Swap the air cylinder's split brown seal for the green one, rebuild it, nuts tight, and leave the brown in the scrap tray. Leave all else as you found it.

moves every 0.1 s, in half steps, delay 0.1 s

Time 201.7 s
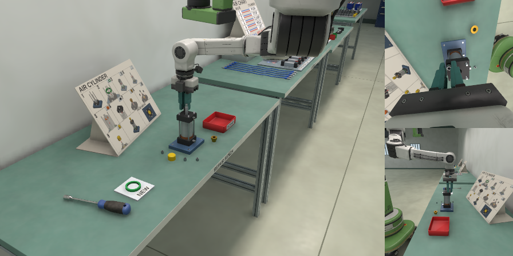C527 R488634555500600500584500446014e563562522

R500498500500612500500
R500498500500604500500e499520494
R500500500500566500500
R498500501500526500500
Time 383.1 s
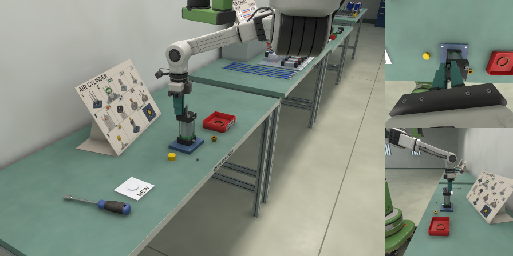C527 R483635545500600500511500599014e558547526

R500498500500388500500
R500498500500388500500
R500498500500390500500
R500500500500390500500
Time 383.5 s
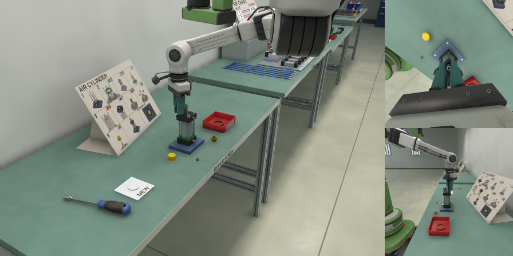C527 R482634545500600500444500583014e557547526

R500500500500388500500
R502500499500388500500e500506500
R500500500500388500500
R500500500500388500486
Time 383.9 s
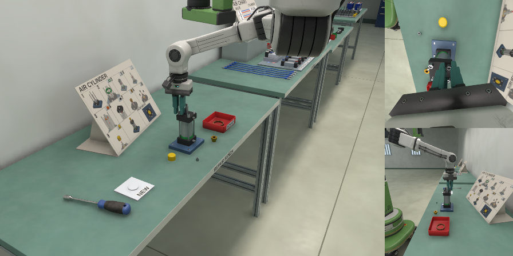C527 R483635545500600500401500517014e557546526

R500498500500388500500
R499498498500396500500
R499498498500432500500
R500500500
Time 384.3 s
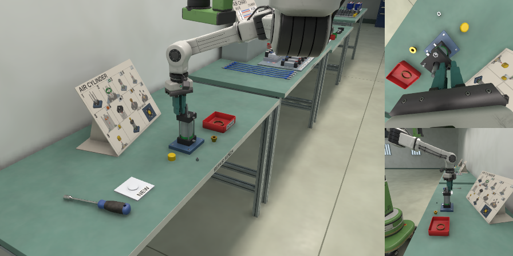C527 R482634545500600500416500445011e557546526

hold
hold
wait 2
R500500500500544500500
R500500500500590500500
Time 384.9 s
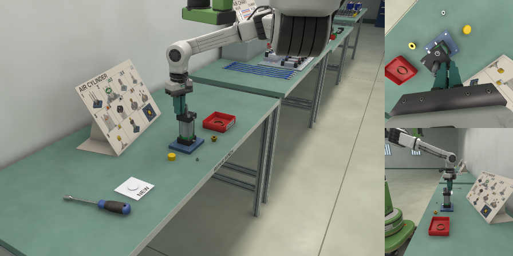C527 R482634545500600500419500441009e557546526

R500500500500610500500
R500500500500610500500
R500500500500612500500
R500500500500612500500
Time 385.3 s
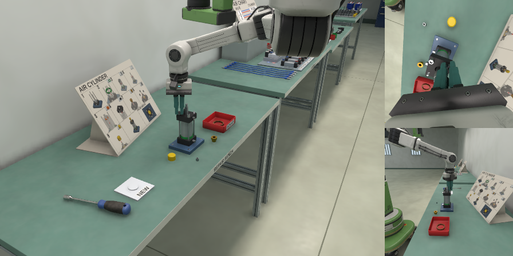C527 R482634545500600500400500507009e557546526

R500500500500612500500e504508498
R500500500500612500500
R500500500500612500500
R500500500501612502500
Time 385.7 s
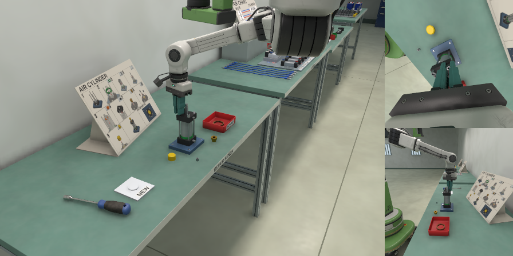C527 R482635545500600500436500577009e557547526

R500500500501612502500
R500500500500612500500
R500500500500612500500
R500500500500612500500
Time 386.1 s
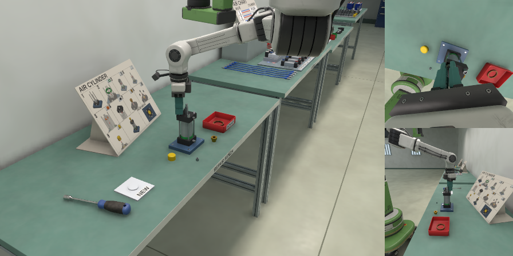C527 R482635545500600500512500599009e558547526

R500500500500612500500
R500500500500612500500
R500500500500612500500e504510498
R500500500500612500500
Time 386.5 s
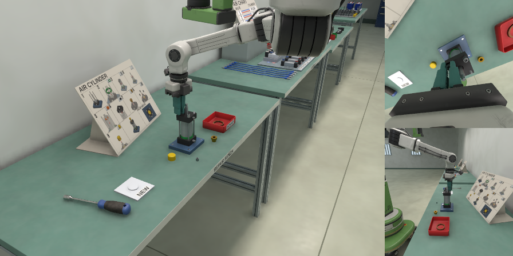C527 R482635545500600500580500560009e558548526

R500500500500612500500
R500500500500612500500
R500500500500612500500
R500500500500612500500
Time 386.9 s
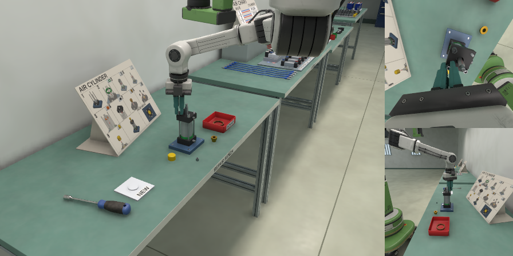C527 R482635545500600500599500484009e558549526

R500500500500612500500
R500500500500612500500
R500500500500610500500
R500500500500604500510
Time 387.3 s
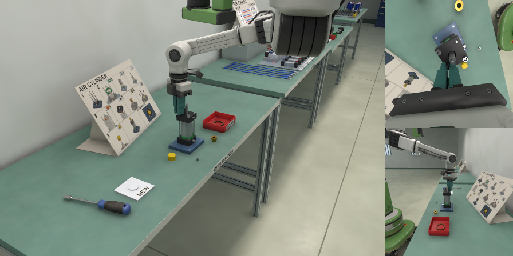C527 R482635545500600500557500418009e558550526

R500500500500568500505
hold
hold
R499500498500492500500
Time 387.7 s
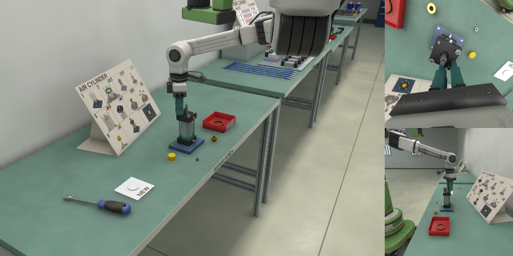C527 R483635545500600500510500401015e559551526

R499500498500456500500
R501498497500414500500
R502498499500392500500
R500498500500388500500
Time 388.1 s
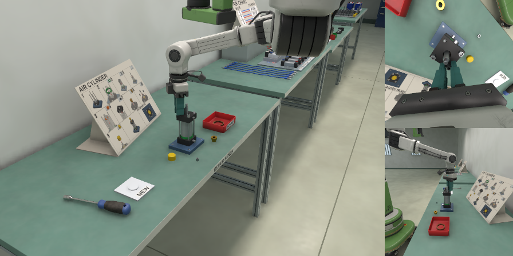C527 R482635545500600500540500408014e558550526

R500500500502388499500
R500500500502388499500e502502499
R500500500500388500500
R500500500500388500500
